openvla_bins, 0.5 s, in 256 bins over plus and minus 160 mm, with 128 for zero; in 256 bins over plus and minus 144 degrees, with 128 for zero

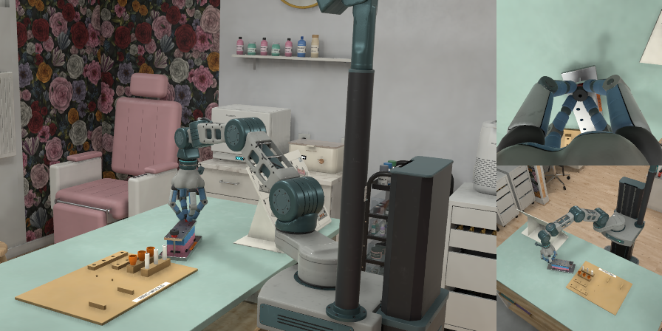R -203 165 2090, -3 98 20, 39 19 -90, 24, tips 0 -20 158, 23 0 158, 0 23 158, -20 0 158. Base. Camera 1522, 3 -98 -20

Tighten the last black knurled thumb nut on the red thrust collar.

128 129 128 127 179 138 9 128 137 123 115 128 120 128 115 121 141 128 120 128 128 128
